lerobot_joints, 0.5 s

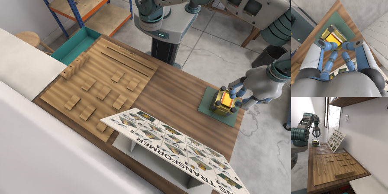R joints -16 -55 51 49 1 80 67, 386 535 144, 0 0 -100, 100 6 0, 26, tips 0 -22 157, 22 0 157, 0 23 157, -23 0 158. Torso joints 591. Base. Camera 758 335 617, -37 -21 -91, -51 86 1
{"j1.pos": -16.3, "j2.pos": -55.1, "j3.pos": 51.2, "j4.pos": 48.7, "j5.pos": 0.9, "j6.pos": 79.9, "j7.pos": 67.3, "grip.pos": 16, "thumb_x.pos": 0.0, "thumb_y.pos": -22.1, "thumb_z.pos": 157.2, "index_x.pos": 22.3, "index_y.pos": 0.0, "index_z.pos": 157.0, "middle_x.pos": 0.0, "middle_y.pos": 22.9, "middle_z.pos": 157.3, "ring_x.pos": -22.7, "ring_y.pos": 0.0, "ring_z.pos": 157.9, "t1.pos": 591.2, "forward.pos": 0.0, "left.pos": 0.0, "turn_left.pos": 0.0}

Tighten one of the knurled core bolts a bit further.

{"j1.pos": -11.1, "j2.pos": -62.0, "j3.pos": 50.9, "j4.pos": 49.0, "j5.pos": 0.5, "j6.pos": 80.1, "j7.pos": 18.1, "grip.pos": 17, "thumb_x.pos": 0.0, "thumb_y.pos": -22.3, "thumb_z.pos": 157.3, "index_x.pos": 22.5, "index_y.pos": 0.0, "index_z.pos": 157.1, "middle_x.pos": 0.0, "middle_y.pos": 22.9, "middle_z.pos": 157.4, "ring_x.pos": -22.8, "ring_y.pos": 0.0, "ring_z.pos": 157.1, "t1.pos": 591.0, "forward.pos": -0.1, "left.pos": 0.0, "turn_left.pos": 0.0}
